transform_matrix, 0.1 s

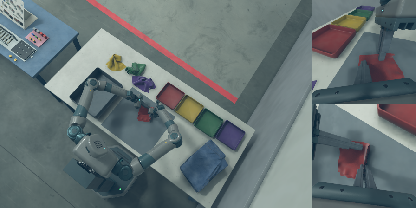R 620 -70 816, -12 25 -96, 41 -87 -27, 7. L 674 -9 819, 24 -71 -67, -90 -42 13, 0. Base. Camera 52 -410 2976, 30 16 -94, 59 -81 5
right matrix: 0.904 0.412 -0.115 0.620 0.427 -0.869 0.249 -0.070 0.002 -0.274 -0.962 0.816; gripper: 0.007
left matrix: 0.371 -0.898 0.236 0.674 -0.568 -0.421 -0.707 -0.009 0.734 0.129 -0.666 0.819; gripper: 0.000
base: 0.000 0.000 0.000

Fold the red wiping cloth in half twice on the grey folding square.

right matrix: 0.904 0.412 -0.117 0.610 0.428 -0.869 0.248 -0.075 0.001 -0.274 -0.962 0.816; gripper: 0.008
left matrix: 0.375 -0.898 0.233 0.673 -0.572 -0.421 -0.704 -0.008 0.729 0.130 -0.671 0.815
